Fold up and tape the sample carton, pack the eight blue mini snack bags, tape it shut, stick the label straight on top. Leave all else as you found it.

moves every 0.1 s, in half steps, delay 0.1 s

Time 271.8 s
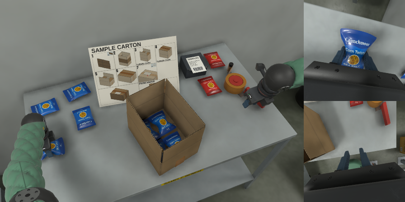C552 R599709406489596524592500540030e724616392 L392775386499600501464498593042e438656286

L501496498
hold
hold
hold
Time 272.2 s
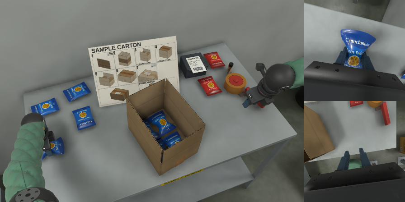C552 R599709406489596524592500540030e724616392 L391775386499600501464498593040e439656287

L503484497
L505470497
L502450499500500500497
L509438498500502500496e495472509
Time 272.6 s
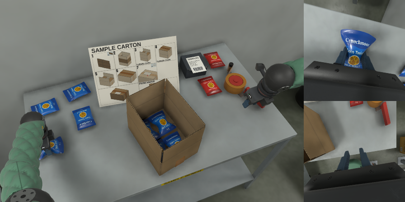C552 R599709406489596524592500540030e724616392 L392770386499600501464498593038e436653284

L523424498498510501500
L544418499498520501500
L552418497495526503500
L556420498495526503500
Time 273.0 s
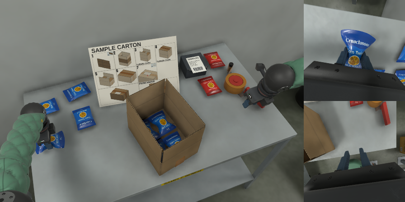C552 R599709406489596524592500540030e724615392 L398755386498600500475499597037e430641278

L562422500494528500500
L563426498494530500497
L565426499494530500496
L566424499493530502509
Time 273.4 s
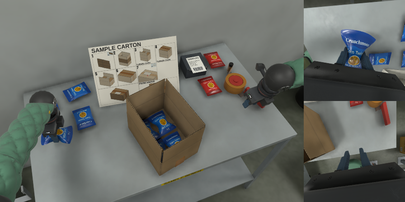C552 R599709406489596524592500540030e724615393 L411740386496600497496503600034e427631274

L567424497493530502497
L567424497494530500500
L569428498494530500497e504468522
L571436498494528500500
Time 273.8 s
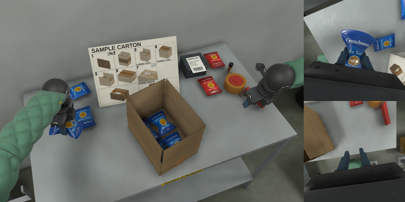C552 R599709406489596524592500540030e724615392 L423726386494600494517507598032e425623272

L579440498495528503497
L580448496493526502497
L585450498494526500500
L585454500494526500497
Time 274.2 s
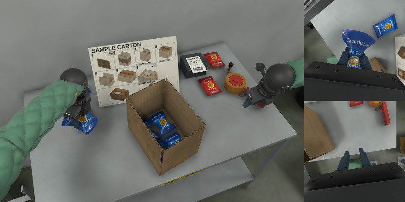C552 R599709406489596524592500540030e724616392 L439715386491599491535511593032e425617274

L589460499496524501500
L591466501496524501500e518486542
L589472501496522501500e521488547
L591474501496522501500e522492549
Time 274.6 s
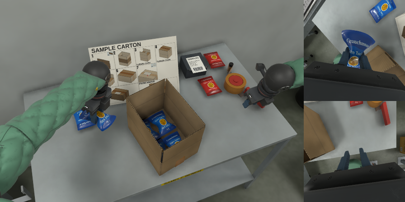C552 R600709406489596524592500540030e724616392 L457708387488599490551514585029e427613279

L591478501496520501500e524496550
L591482500496520501500e525500552
L591482500496520501500e527500553
L590482497496520501500e527498553
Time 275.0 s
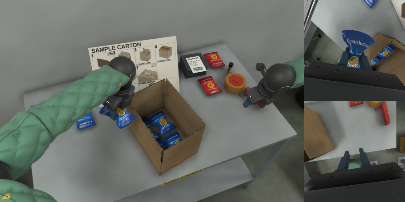C552 R600709407489596524592500540030e724615393 L476705387486598489562517576029e431611286

L592484498496520501500e533500556
L592486496498520501500e533502556
L595494494496520501500e534506557
L592494496496518499500e538504560
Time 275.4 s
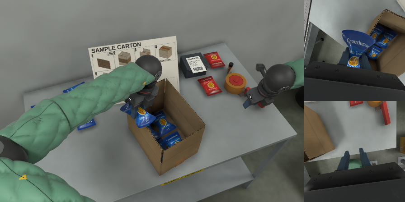C552 R600708407489596524592501540030e724615393 L494702387483598489572520566029e436609295

L592514496496518499500e541516563
L589524499498518501500e543522563
L573546497498516501500e544532559
L557562497498512499500
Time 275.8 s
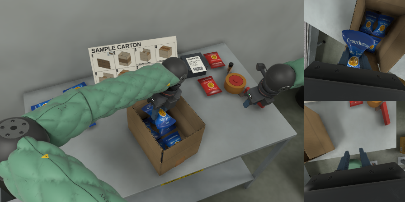C552 R600709407489596524592501540030e724616393 L512708387481598489580522556029e443612306

L530576496498508499500
L514586493
L500592492
L498592491
